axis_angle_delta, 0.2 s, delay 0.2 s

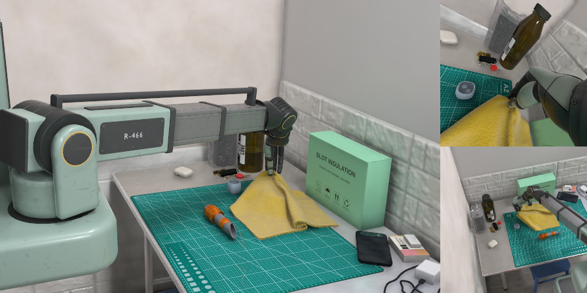R 701 391 75, 0 0 -100, 44 90 0, 0, tips 15 39 126, 22 53 126, 4 52 127, -12 47 122. Camera -24 -980 661, 36 88 -32, 93 -37 2

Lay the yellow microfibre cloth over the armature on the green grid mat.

position: 0.3 1.3 -3.9; rotation: 0.79 -0.61 0.08 0.2; thumb: 0.7 4.9 -2.9; index: -0.4 -2.9 -1.5; middle: 0.2 -1.8 -1.0; ring: 0.0 0.0 0.0
